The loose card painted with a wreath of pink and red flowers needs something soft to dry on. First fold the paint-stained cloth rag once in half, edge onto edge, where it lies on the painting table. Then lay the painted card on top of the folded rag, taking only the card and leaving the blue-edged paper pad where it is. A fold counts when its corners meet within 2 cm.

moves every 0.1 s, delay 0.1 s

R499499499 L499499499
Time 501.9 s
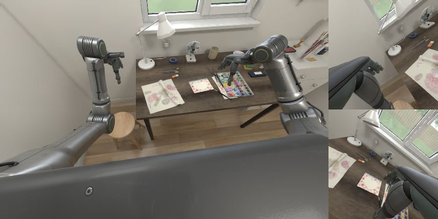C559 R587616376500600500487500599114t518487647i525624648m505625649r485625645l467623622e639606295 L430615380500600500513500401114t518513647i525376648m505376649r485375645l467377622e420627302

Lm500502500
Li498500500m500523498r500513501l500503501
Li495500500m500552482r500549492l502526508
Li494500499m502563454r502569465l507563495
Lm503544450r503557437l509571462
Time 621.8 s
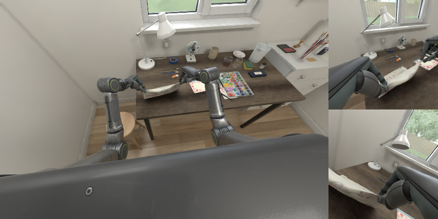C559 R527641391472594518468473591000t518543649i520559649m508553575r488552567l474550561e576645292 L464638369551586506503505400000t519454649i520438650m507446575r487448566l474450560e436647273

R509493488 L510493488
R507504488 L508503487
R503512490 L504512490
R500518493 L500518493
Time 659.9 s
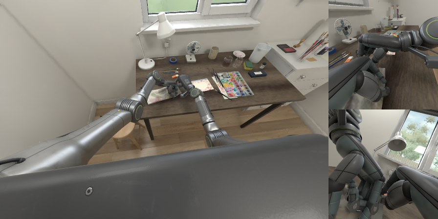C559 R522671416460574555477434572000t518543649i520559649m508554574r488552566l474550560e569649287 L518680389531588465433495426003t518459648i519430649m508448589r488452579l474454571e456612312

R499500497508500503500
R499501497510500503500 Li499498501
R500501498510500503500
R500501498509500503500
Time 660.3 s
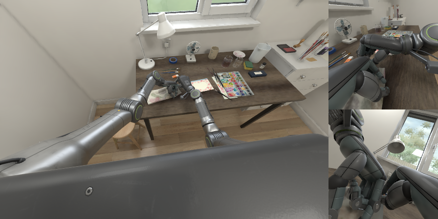C559 R522671416459569560478429567000t518543649i520559649m508554574r488552566l474550560e568649285 L518680389531588465433495426003t518459648i519430649m508448589r488452579l474454571e456612312

R500502499507501502500
R499505500 Li499497500
R498507502501500500500
R498508503497500499500
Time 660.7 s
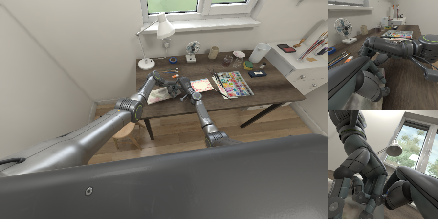C559 R522672416457562565481423561000t518543649i520559649m508554574r488552566l474550560e568650284 L518680389531588465433495426003t518459648i519430649m508448589r488452579l474454571e456612312

R498507503494500498500
R498505502491500497500 Li499497501
R499503502491500497500
hold
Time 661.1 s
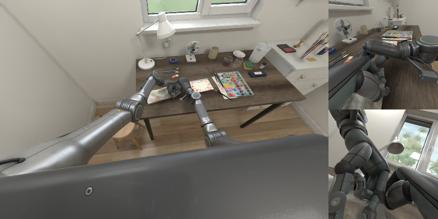C559 R521676417458566562479426564000t518543649i520559649m508554574r488552566l474550560e567649286 L518680389531588465433495426003t518459648i519429649m508448589r488452579l474454571e456612312

hold
hold
Li499497501
R499499499
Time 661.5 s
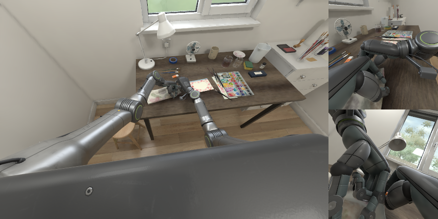C559 R521676417459570558478430568000t518543649i520559649m508554574r488552566l474550560e567649287 L518680389531588465433495426003t518459648i519429649m508448589r488452579l474454571e456612312

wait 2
R499497500
R499496501t502516494i503486494m500499503r500499502l501499502
R499495502t501504498i500502499m500498508r500498505l501497503
R499494502t500494499i497518502m500498513r500498507l501498508
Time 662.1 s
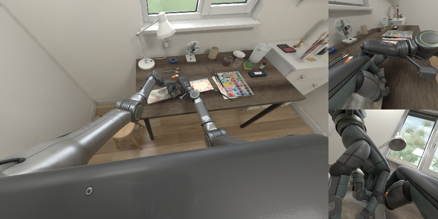C559 R521676418459570558478430568000t518543648i521559649m508553576r488551568l474549561e567649288 L518680389531588465433495426003t518459648i519430649m508448589r488452579l474454571e456612312

R499493500t499491500i496517500r500498509l500499505
R500490499t500490501i498514500m500500503l500500503
R502488497t500496500i499504499m500500502r500499504l500500502
R504485496i500501500 Li499496501
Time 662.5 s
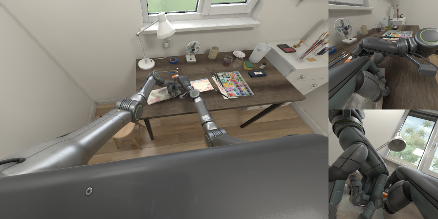C559 R521674418459570558478430568012t518535648i518576649m508552587r488548577l474547568e568648288 L518680389531588465433495426003t518459648i519430649m508448589r488452579l474454571e456612312

R507482498499497499500l500500502
R510480501498494498500l501500502
R518480506497489497500
R525481509496484496500
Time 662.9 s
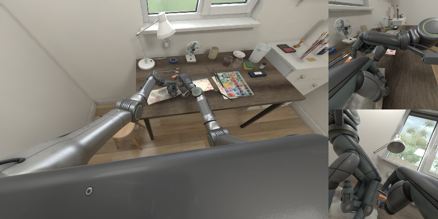C559 R524669418458571556475432568011t518535648i518577649m508552588r488548578l475547570e571648288 L518680389531588465433495426003t518459648i519429649m508448589r488452579l474454571e456612312

R531484511496481496500
R534487512496480496500
R535491513496480496500
R536494514496480496500
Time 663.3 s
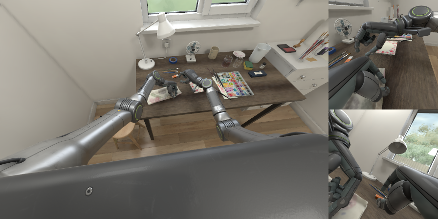C559 R533665421451576543458436564011t518535648i518577649m508552588r488548578l475547571e583641298 L518680389531588465433495426003t518459648i519430649m508448589r488452579l474454571e456612312

R535497513495480496500
R533499512495481496500
R526500510496483496500
R519500508497485496500
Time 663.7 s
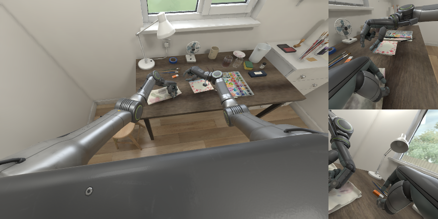C559 R544665425447580528442441556011t518535648i518577649m508552588r488548578l475547571e590628313 L518680389531588465433495426003t518459648i519430649m508448589r488452579l474454571e456612312

R513500506497487496500 Li499495501
R510500504497489497500
R507500502497491497500
R503498499498493498500e479444543
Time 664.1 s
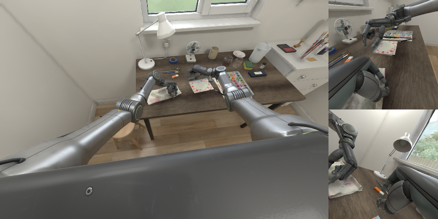C559 R549666427446582518432445549011t518535648i518577649m508552588r488548578l475547571e589613327 L518680388531588465433495426003t518459648i519430649m508448589r488452579l474454571e456612312

hold
hold
hold
R499497495
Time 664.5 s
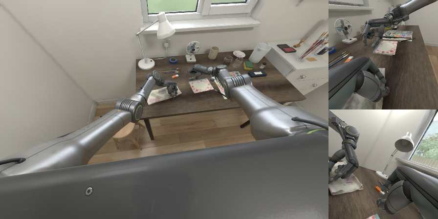C559 R550667427446583515429446546011t518535648i518577649m508552588r488548578l475547571e585601337 L518680388531588465432495426003t518459648i519430649m508448589r488452579l474454571e456612312

hold
Li499495501
hold
Rt500498500i500501500
R496497496498500497500e502511494
R493497495497501495500e506525484
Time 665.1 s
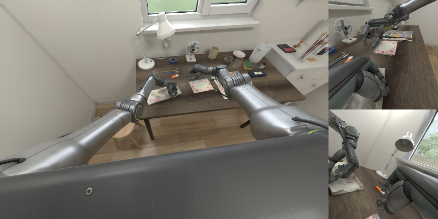C559 R550667427446583514429447546012t518535648i518577649m508552588r488548578l475547571e584600338 L518680388531588465433495426003t518459648i519430649m508448589r488452579l474454571e456612312

R487495493495502493500e508535475 L499501497
R480494491494504491500
R473493490493505489500
R465495490492506487500
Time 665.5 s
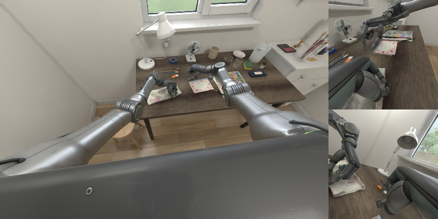C559 R547666426453588510426455550014t518533648i518578649m508552588r488548578l475547571e587610330 L518680388531588465433495426003t518459648i519430649m508448589r488452579l474454571e456612312

R460498490490506485500 Li499494501
R457503490489507484500 Li498494501
R458509490489507483500
R463515490489507483500
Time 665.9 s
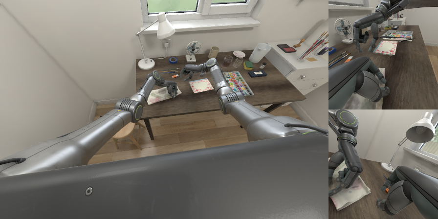C559 R536666423468595503424473559014t518533648i518578649m508552588r488548578l475547571e581618326 L518680389531588465433495426003t518459648i519429649m508448589r488452579l474454571e456612312

R470520492489506483500
R479522494490505485500
R486521495492504488500
R492516496495503492500 Li498494502
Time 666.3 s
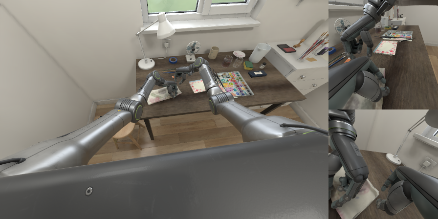C559 R526673420486599492425495566014t518533648i518578649m508552588r488548578l475547571e570619327 L518680389531588465433495426003t518459648i519429649m508448589r488452579l474454571e457612312

R496511497
R498507498
R499506498500500499500
R499504500
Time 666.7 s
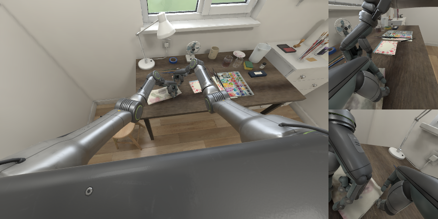C559 R525678419492599487427503568014t518533648i518578649m508552588r488548578l475547571e566618328 L518680389531588465433495426003t518459648i519430650m508448589r488452579l474454571e457612312

R499502501
R498500504
R497500505
R497500506
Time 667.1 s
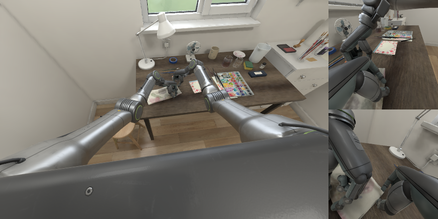C559 R525679420493599487427503568014t518533648i518578649m508552588r488548578l475547571e565618329 L518680389531588465433495426003t518459648i519430650m508448589r488452579l474454571e456612312

R496500507
R497499506i499501500
Ri499502500
R499495501
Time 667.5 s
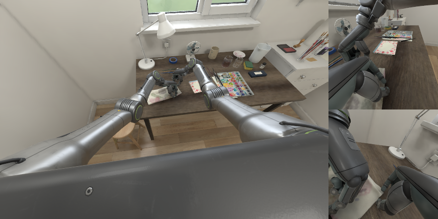C559 R524679422492599487427503568013t518533648i518577649m508552588r488548578l475547571e563614332 L519680389531588465433495426003t518459648i519430650m508448589r488452579l474454571e457612312

R500491500
R503483500502499502500 Li499493501
R508477500504498505500 Li498492501
R517475502506496509500i500500501
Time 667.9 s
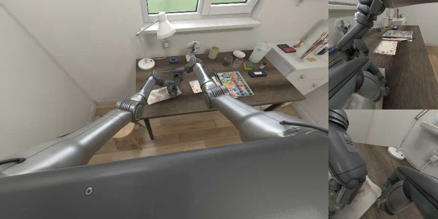C559 R524677423492599488427503568014t518533648i518578649m508552588r488548578l475547571e564614332 L519680389531588465433495426003t518459648i519430649m508448589r488452579l474454571e457612312

R526476503508495512500i500500501
R532481505508495513500i500499500 Li498493501
R534486506509495514500i500499499
R530492506508495513500
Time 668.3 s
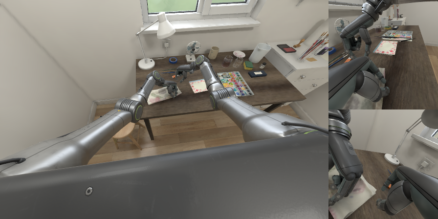C559 R530670425482598495424489564014t518533648i518578650m508552588r488548578l475547571e573615330 L518680389531588465433495426003t518459648i519429649m508448589r488452579l474454571e456612312

R524497504507495511500
R514498502505497508500
hold
R502499499 Li498493502
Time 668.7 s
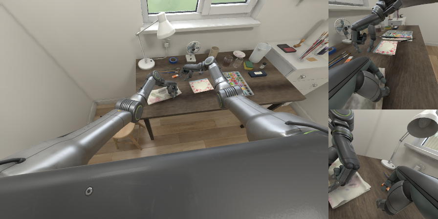C559 R538668427469595502423474558014t518533648i518577649m508552588r488548578l475547571e580612331 L518680388531588465433495426003t518459648i519429649m508448589r488452579l474454571e456612312

hold
hold
hold
L499497497
L498493498t500502500i498491502
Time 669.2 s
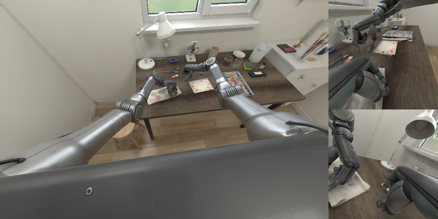C559 R539668427468595502423472558014t518533648i518577649m508552588r488548578l475547571e580612331 L518680389531588465433495426003t518459648i519429649m508448589r488452579l474454571e456612312

L495486499501499500500t500505500i498488501
L490479501501497500500t500507500i498488500
L474471506503494500500i500499499
L457468510504491500500i501504499
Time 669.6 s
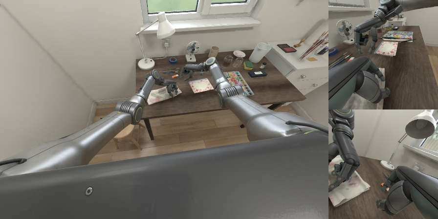C559 R539669427468595502423472558014t518533648i518577649m508552588r488548578l475547571e580612330 L517677389532589466434495425013t518464648i517417651m508448589r488452579l474454571e456615309

L442470513504490500500
R499498498 L433475513504489500500
L428482512504488500500
L426487510505488500500
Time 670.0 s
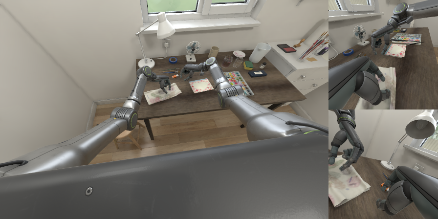C559 R539668427468595502423472558014t518533648i518577649m508552588r488548578l475547571e580612331 L502667393535590474442499419014t518466648i518421650m508448589r488452579l474454571e447622305

L425490508505488500500
L424494505505488500500
L424498501505488500500
L426500498505488500500
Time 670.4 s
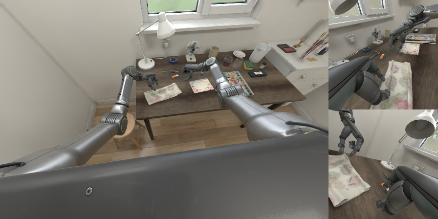C559 R539668427468595502423472558014t518533648i518577649m508552588r488548578l475547571e581612331 L478664397538591484454504411014t518466648i518421650m508448589r488452579l474454571e433629300

L433503495505488500500
L441505492505489500500
L452506490505489500500
L462506489505489500500
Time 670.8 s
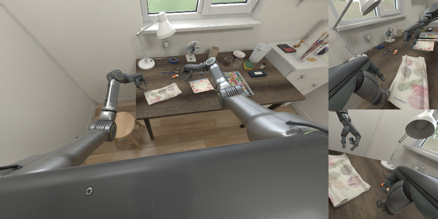C559 R539668427468595502423472558014t518533648i518577649m508552588r488548578l475547571e581612331 L456665397539592495466509406014t518466648i518421650m508448589r488452579l474454571e420634293

L473504491504490500500
L482503493503493500500
L490501496
hold
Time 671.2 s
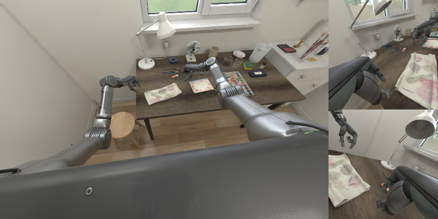C559 R539668427468595502423472558014t518533648i518577649m508552588r488548578l475547571e581612331 L445667395539592504477514404014t518466648i518421650m508448589r488452579l474454571e415639285

hold
hold
L505500496499494501500t500498500i500503500
L512501494498487501500t500496499i500505499m500500499r500500499l501500499
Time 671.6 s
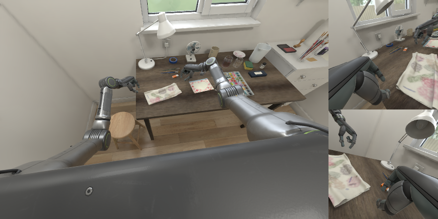C559 R539668427468595502423472558014t518533648i518577649m508552588r488548578l475547571e581612331 L444667394539592505478514403014t518466648i518421650m508448589r488452579l474454571e414639284

L524504491498481501500t500490498i501512497m500500497r500500497l501499497
L532507490498477502500t500499500i500503499m499500500r499500500l501500500
L536512490497475502500t500502501i500497501m500500501r500500501l500500501
L534517492497475503500
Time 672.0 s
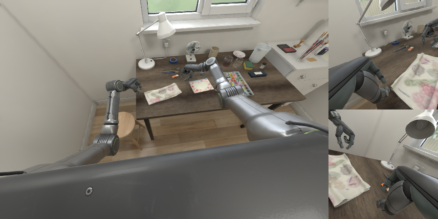C559 R539668427468595502423472558014t518533648i518577649m508552588r488548578l475547571e581612331 L452669392537593510499511401005t518461647i519429648m507448587r488452578l475454570e424644280

L524519494498481502500
L514519497499488502500t500501500
L505518499
L501515501
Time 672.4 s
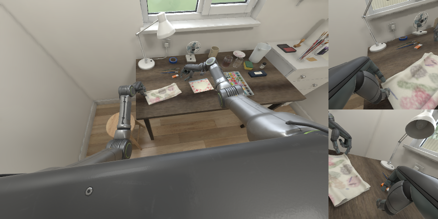C559 R539668427468595502423472558014t518533648i518577649m508552588r488548578l475547571e580612331 L459675391532594515518509402010t518464648i519425649m508448588r488452578l475454571e441646274

L499512501500499500500
L499509501t500501500i499499500
L499505501t500503500i499497500
L499503502t500501500i500499500
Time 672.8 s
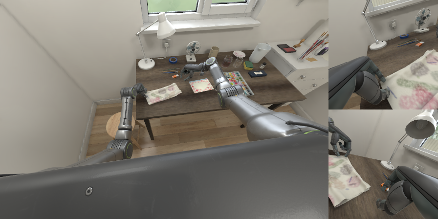C559 R539668427468595502423472558014t518533648i518577649m508552588r488548578l475547571e581612331 L459679392532594515520509402011t518464648i518424649m508448588r488452578l475454571e442646274

L499503503t500505500i500496500
L499503503t500506500i500496500
Lt499506500
L499502500
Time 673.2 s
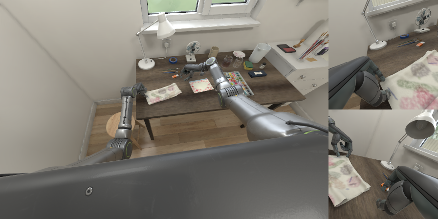C559 R539668427468595502423472558014t518533648i518577649m508552588r488548578l475547571e581612331 L459679393532594515520509402017t519469648i518420649m508448588r488452578l475454571e441646275

L499499499
L499494499t499503501
L495483500501504500500
L489472501501507499500
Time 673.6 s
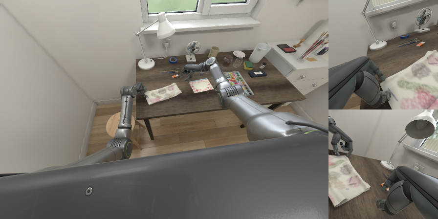C559 R539668427468595502423472558014t518533648i518577649m508552588r488548578l475547571e580612331 L459679393532594515520509402020t518472648i518419649m508448588r488452578l475454571e441645275

L479465503501512499500t500498500
L471465504501514498500
L464468505501516498500t500497500
L462475503501516498500
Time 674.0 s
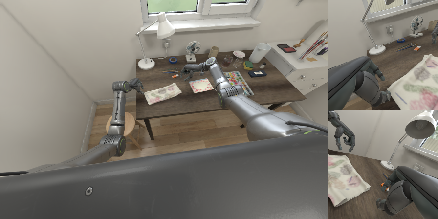C559 R539668427468595502423472558014t518533648i518577649m508552588r488548578l475547571e581612331 L452668395534593512507510401019t518471648i518419649m508448588r488452578l475454571e433644279

L467483501501515498500
L475490499501513498500
L485495498500509498500
L492497499500505499500
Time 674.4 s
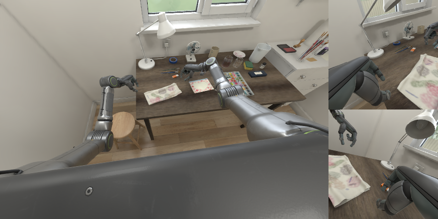C559 R539668427468595502423472558014t518533648i518577649m508552588r488548578l475547571e581612331 L443663395537592507492511401018t518469648i518419649m508448588r488452578l475454571e417641283

hold
hold
hold
R504496496499504499500t500497500i500503500
R509494493498508497500t500494500i500507500
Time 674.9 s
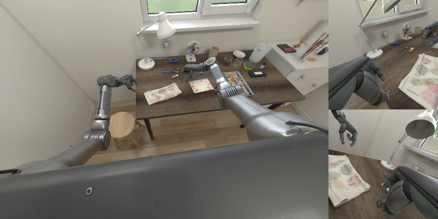C559 R539668427468595502423472558014t518533648i518577649m508552588r488548578l475547571e581612331 L441663395538592505489510401018t518469648i518419649m508448588r488452578l475454571e414639284

R520491487497513496500t500491500i500510500
R530487482495516494500t500489500i499511500
R542486475494519494500
R550485471494520493500i500504500
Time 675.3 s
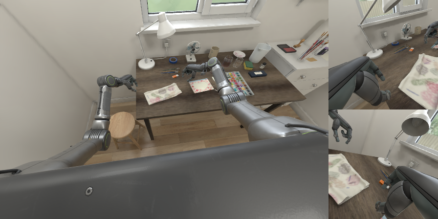C559 R545666424472596503430478568028t518524648i518588649m508552588r488548578l475547571e586619324 L442663395538592505489510401018t518469648i518419649m508448588r488452578l475454571e414639284

R557488468493521493500
R559492467493521493500
R558499468493521493500
R555505470493521493500
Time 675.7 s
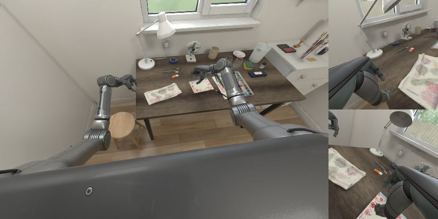C559 R563663415480598501446488583034t518520648i518592649m508552588r488548578l475547571e600625311 L441663395538592505489510401018t518469648i518419649m508448588r488452578l475454571e414639285

R545512475493520493500
R535518481494518493500
R521518488496513495500
R511516493
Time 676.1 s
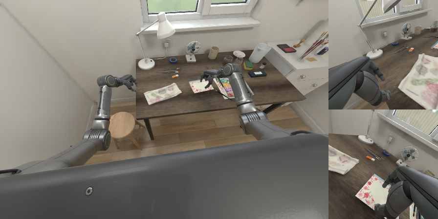C559 R579666406487599497466498594034t518520648i518592649m508552588r488548578l475547571e609628302 L441663395538592505489510401018t518469648i518419649m508448588r488452578l475454571e414639285

R503509497499503498500
R501505498
hold
hold
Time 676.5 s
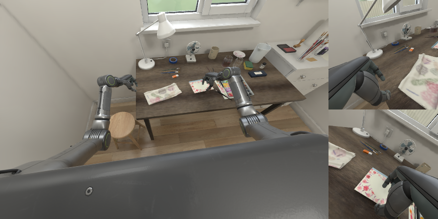C559 R582670405490599496472501596034t518520648i518592649m508552588r488548578l475547571e609630300 L441663395538592505489510401018t518469648i518419649m508448588r488452578l475454571e414639285

hold
R500503499
R500508500
R500515500
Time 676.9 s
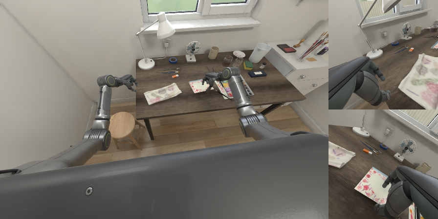C559 R582671405490599496472501596034t518520648i518592649m508552588r488548578l475547571e608630300 L441663395538592505489511401018t518469648i518419649m508448588r488452578l475454571e414639285

R500518500
R500517500500500500500
R500512499
R499507497
